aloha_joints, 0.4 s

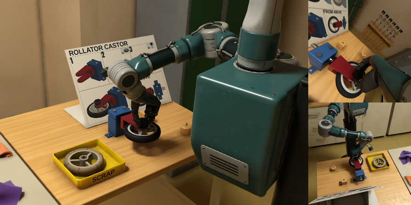R joints 89 38 -104 106 75 -112 165, 475 -184 931, 0 0 -100, -11 -99 0, 24, tips 15 28 124, 24 68 125, 6 65 125, -10 43 56, -22 41 51. Torso joints 717. Base. Camera -225 675 1538, 55 -71 -44, -78 -63 5
[1.551, 0.658, -1.820, 1.849, 1.317, -1.955, 2.872, 0.25, 0.015, 0.028, 0.124, 0.024, 0.068, 0.125, 0.006, 0.065, 0.125, -0.010, 0.043, 0.056, -0.022, 0.041, 0.051, 0.717, 0.000, 0.000, 0.000]

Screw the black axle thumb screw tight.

[1.614, 0.658, -1.902, 1.895, 1.285, -1.886, 2.799, 0.28, 0.015, 0.026, 0.124, 0.024, 0.070, 0.125, 0.006, 0.066, 0.125, -0.010, 0.043, 0.056, -0.021, 0.041, 0.051, 0.717, 0.000, 0.000, -0.001]
